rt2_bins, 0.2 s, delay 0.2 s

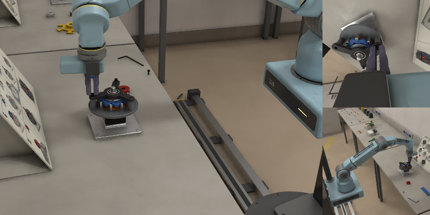R 729 37 118, 0 0 -100, 99 -16 0, 6. Base. Camera 921 1213 743, -26 -83 -49, -96 29 2

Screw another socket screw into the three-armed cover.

0 128 129 128 128 129 71 241 128 128 128
